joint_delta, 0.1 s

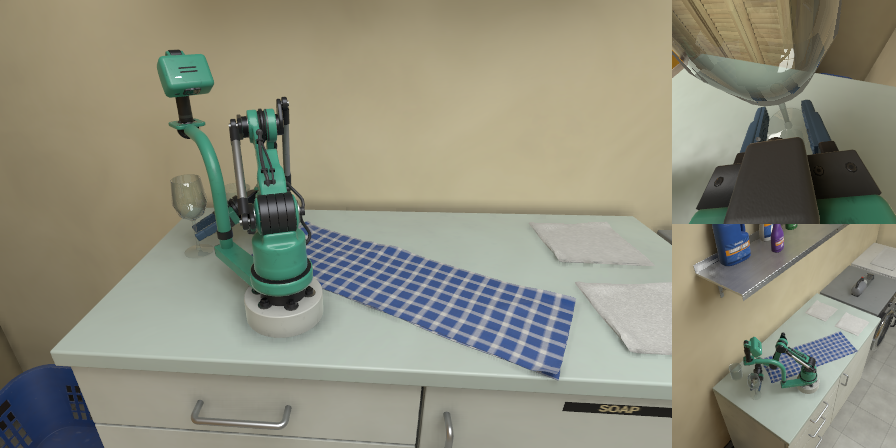R joints -64 56 164 66 100 -94, -19 330 53, -89 24 -39, 26 97 0, 38. Camera -315 -536 484, 57 69 -44, 77 -64 -2

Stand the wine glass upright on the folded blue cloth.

R479504509502480509500
